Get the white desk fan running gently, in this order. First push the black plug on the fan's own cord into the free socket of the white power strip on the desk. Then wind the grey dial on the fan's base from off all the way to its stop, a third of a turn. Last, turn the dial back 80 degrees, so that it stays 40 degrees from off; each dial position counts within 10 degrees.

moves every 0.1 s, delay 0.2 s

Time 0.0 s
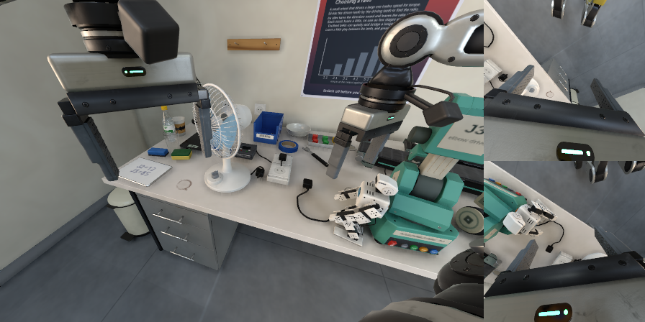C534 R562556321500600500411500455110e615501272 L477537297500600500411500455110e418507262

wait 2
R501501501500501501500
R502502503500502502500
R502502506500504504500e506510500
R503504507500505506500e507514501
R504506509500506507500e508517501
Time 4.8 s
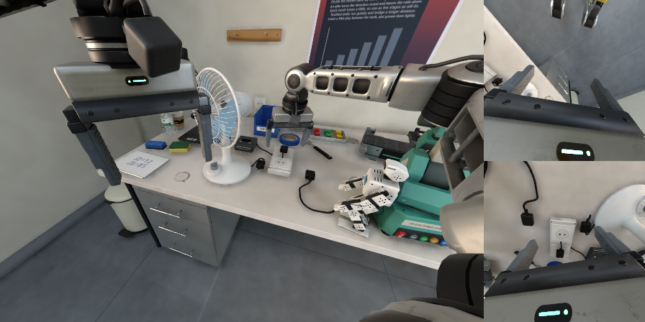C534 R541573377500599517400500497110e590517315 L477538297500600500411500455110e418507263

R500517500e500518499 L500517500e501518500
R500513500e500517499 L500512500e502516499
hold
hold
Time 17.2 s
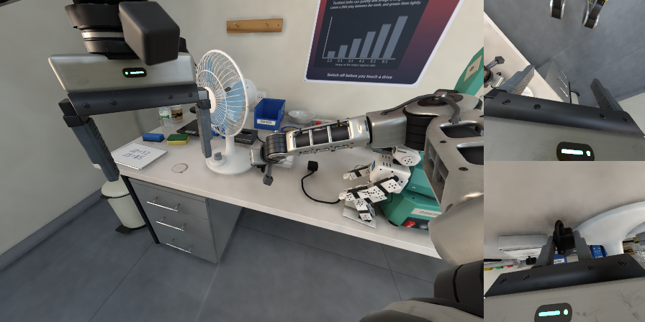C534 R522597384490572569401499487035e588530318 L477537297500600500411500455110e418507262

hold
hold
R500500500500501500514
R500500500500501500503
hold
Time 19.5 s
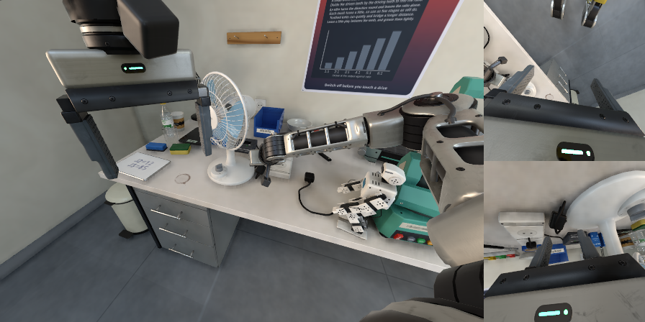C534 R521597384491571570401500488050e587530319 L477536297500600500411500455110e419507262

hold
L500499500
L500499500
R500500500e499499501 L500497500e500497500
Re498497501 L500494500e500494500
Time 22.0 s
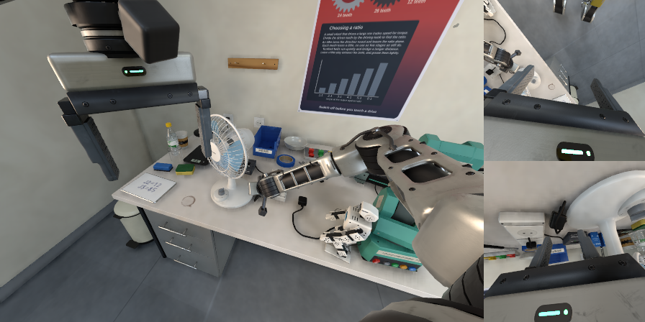C534 R521631384491571570401500488050e577546323 L477537297500600500411500455110e418507262

L500497500
hold
hold
hold
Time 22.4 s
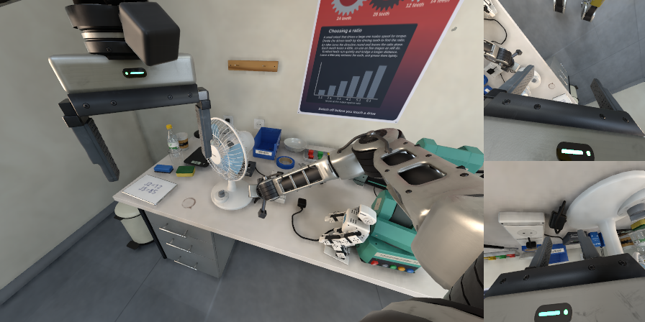C534 R521634384491571570401500488050e576548323 L477537297500600500411500455110e418507262

R504500498503497497500
R507501497505493494500
R509502496506490493500
R508501497506488493497e515506493
R509501498507487492500
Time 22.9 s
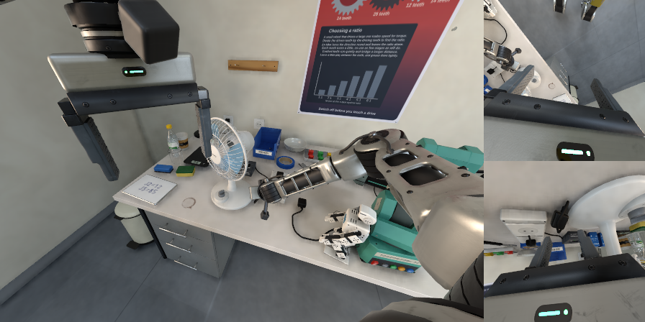C534 R523634384491569572401505483050e577548323 L477537297500600500411500455110e418507262

R509502499508487491500
R508503500508486491500
R508504500508486491500e511508493
R507504500508487491500e510509493
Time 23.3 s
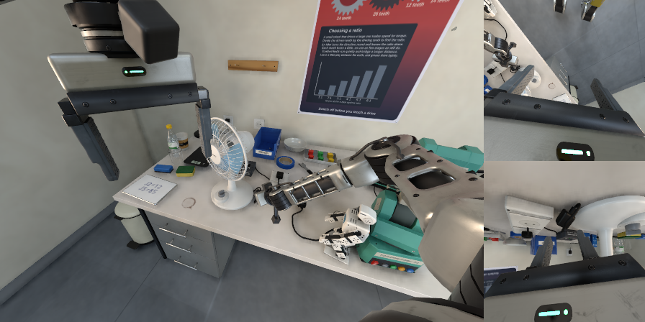C534 R527635383485562577408519467047e583550320 L477536297500600500411500455110e418507262

R505504499507487491500
R503505500507487492500
R502506501507488492500
R502506500507488493500
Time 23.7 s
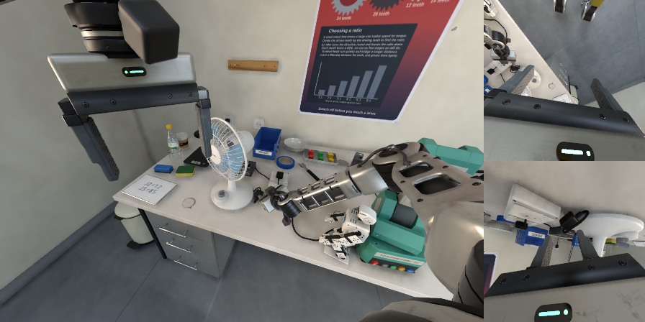C534 R529636382477556580420536452047e587553318 L477537297500600500411500455110e418507262

R501505500506489493500
R500506500505491494500
R498506502505492494500
R497507504505492495500
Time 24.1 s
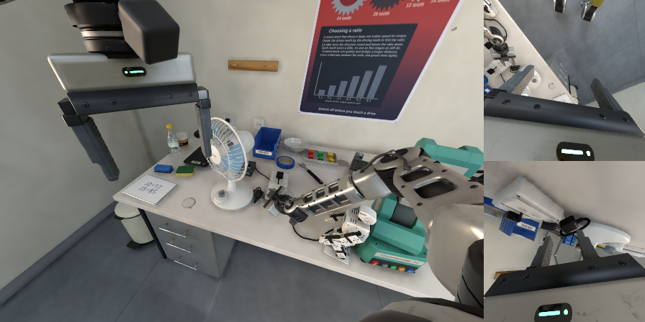C534 R530639383468551580434549443047e588555316 L477537297500600500411500455110e418507262

R496507505504493496500
R496507506503494496500
R496507506503495496500
R496506505502496497500
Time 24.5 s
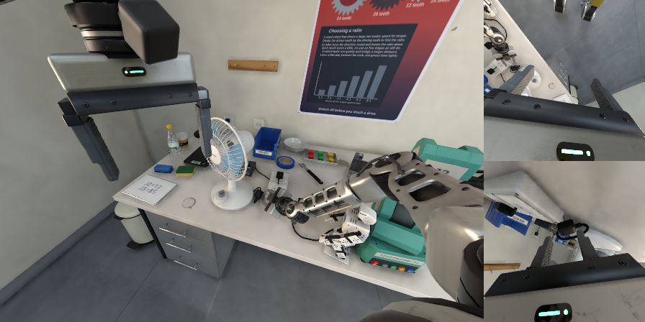C534 R529642384463548580445558440047e586558317 L477537297500600500411500455110e418507262

R497505505502497498500
R498503503
hold
hold
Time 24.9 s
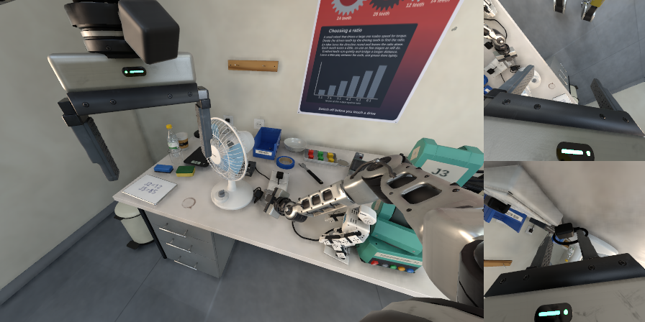C534 R528644386460547579452562439047e583561317 L477537297500600500411500455110e418507262

hold
R500500502
R499501503
R498502504500499501500e495500502
R498502504
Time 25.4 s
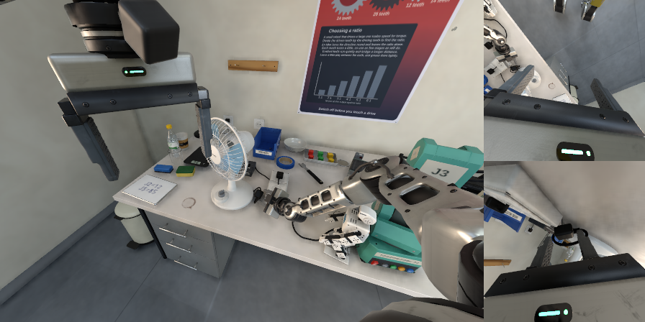C534 R527645387460546579452563439047e583561317 L477537297500600500411500455110e418507262

R498501505
R498502505
R498502505
R498502505500500501500
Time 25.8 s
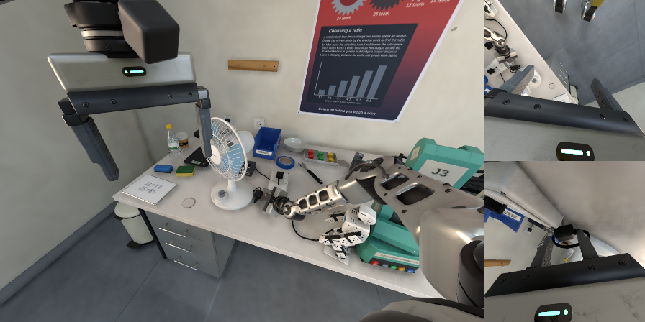C534 R526646389459546579452563438047e581562318 L477536297500600500411500455110e418507262

R498502504
R499502504
hold
hold
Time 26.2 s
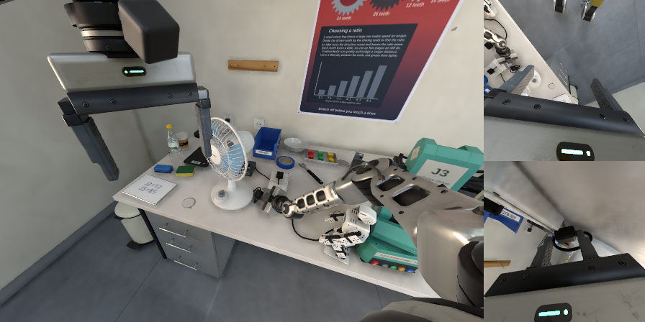C534 R526646391458546579452562438047e579563318 L477536297500600500411500455110e418507262

hold
R499501500
R499502500500499500495
R499502500
R500501500500500500500
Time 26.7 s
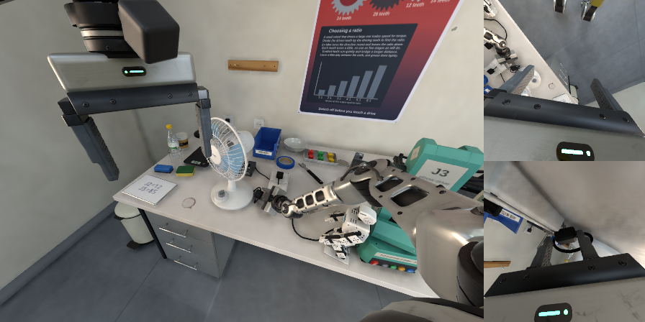C534 R525647392458546579452562438047e578564318 L477536297500600500411500455110e418507262

hold
hold
R500500500500500500460
R500500500500500500460
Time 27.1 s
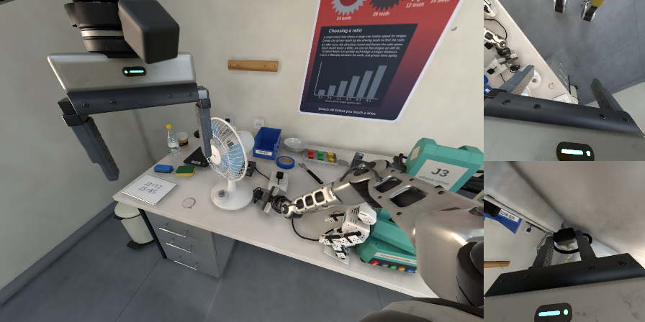C534 R525647392458546578452562438042e578564318 L477536297500600500411500455110e418507262

R500500500500500500490
R500500500500500500490
R500500500500500500490
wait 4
R499499500498502499500
R499498499496503497500
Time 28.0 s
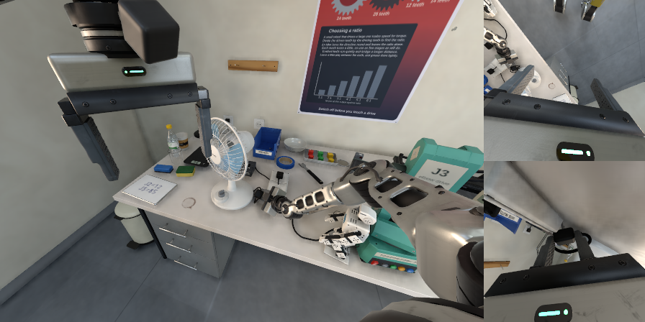C534 R525647391458546578452562438039e578564318 L477536297500600500411500455110e418507262

R498497498495504496500
R498497498495504496500
R498498498494504496500e499491503
R499498497493505496500e499492503
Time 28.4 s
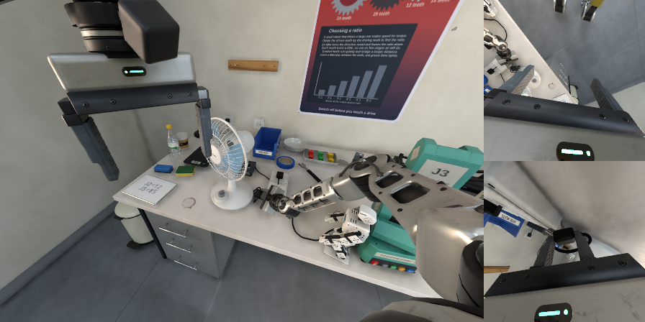C534 R525647391462551577452561437039e578561319 L477536297500600500411500455110e418507262

R498497497492506495500e497489504
R498496497492506495500
R498497497491506495500e492487506
R499497497491506495500e491488506
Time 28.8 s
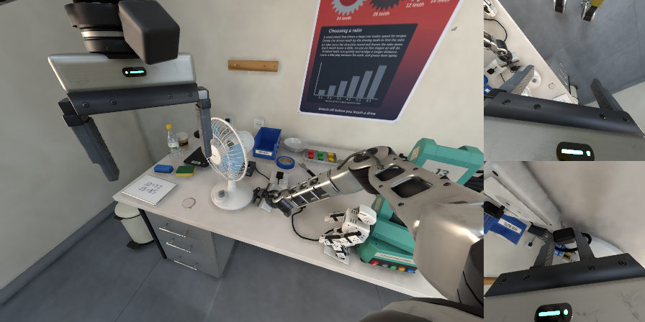C534 R524645390473562573451557434039e577557321 L477537297500600500411500455110e418507262

R500497496490506494500e492488505
R502496496490506494500e492489505
R501496497489506495500e492489504
R501497497489507495500e490492504
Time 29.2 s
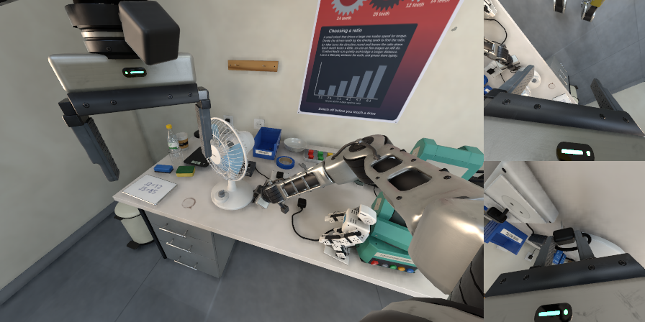C534 R524644388485574566449551431039e573552323 L477537297500600500411500455110e418507262

R501496496490507495500e492495503
R501496494490506495500e495499502
R503497494490505495500e497501501
R503497495491504496500
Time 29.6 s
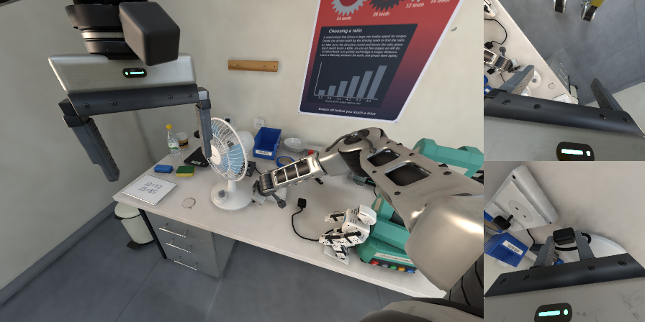C534 R524643387497584554446544429039e570548325 L477537297500600500411500455110e418507262

R504497496493504497500
R504496497494504498500
R504496497495504499500
R504497497496503499500
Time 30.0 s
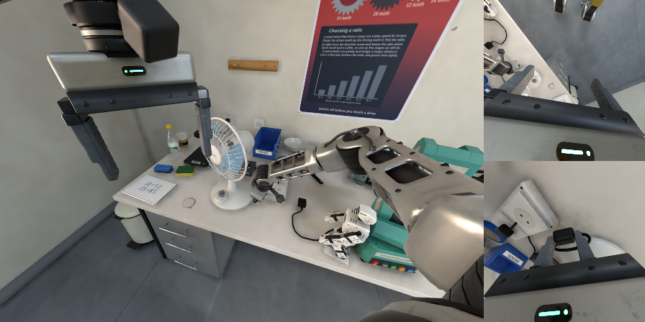C534 R526641385505590544444538427039e568548325 L477536297500600500411500455110e418507262

R505497498496502499500
R505497498497502500500
R504498499
R502499499
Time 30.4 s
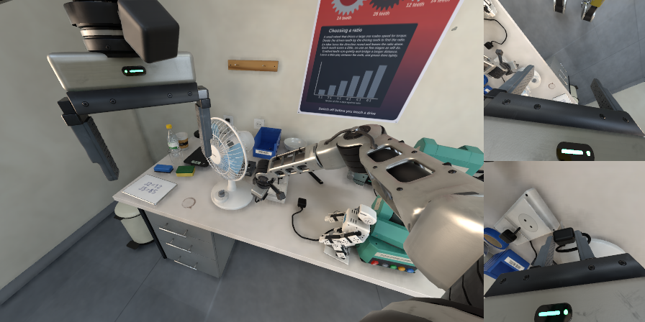C534 R528640384508592537441534427039e568547326 L477536297500600500411500455110e418507262

hold
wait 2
L500502500
R500499500e501501500 L500505500e500505500
Re503503500 L500509500e500510500
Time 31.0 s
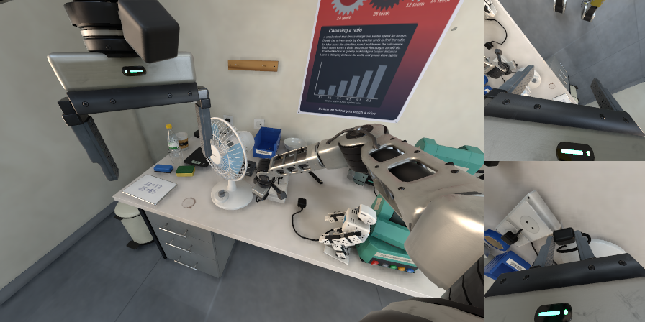C534 R528639383508593537440534427039e569546325 L477536297500600500411500455110e418507262

Re505505500 L500512500e500513500
Re506506499 L500514500e500515500
Re506507499 L500517499e500518500
Re506509499 L500519499e500519500
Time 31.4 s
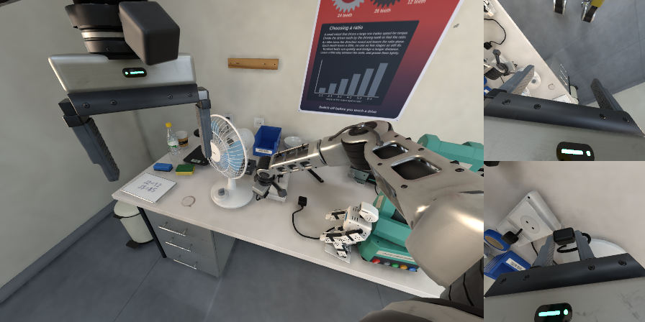C534 R528636383508593537440534427039e570544325 L477537297500600500411500455110e418507262

Re506509499 L500520500e500519500
Re506509499 L500519500e500519500
Re506510498 L500519500e500519500
Re505510498 L500518500e500518500
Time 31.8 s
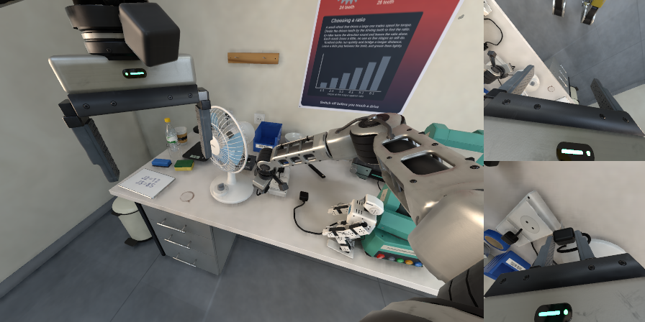C534 R528628383508593537440534427039e573540325 L477537297500600500411500455110e418507262

Re504509499 L500515500e500516500
Re503507499 L500512500e500513500
R500500500e502506499 L500509500e500510500
Re501504500 L500506500e501506500
